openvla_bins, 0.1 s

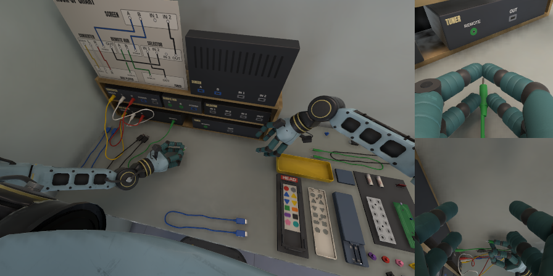R 199 21 606, -49 44 75, -16 80 -57, 50, tips 18 -33 131, 19 33 131, -19 33 131, -19 -33 131. L -109 46 670, 67 -36 65, 69 63 -36, 0, tips 19 4 131, 19 -8 131, -19 -10 131, -19 10 131. Base. Head 17 54. Camera 1422, 0 -58 -82

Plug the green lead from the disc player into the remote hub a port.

128 128 128 128 128 128 115 128 128 128 128 128 128 128 128 128 128 128 128 116 125 130 131 125 127 1 128 128 128 128 128 128 128 128 128 128 128 128 128 128 128 128 128
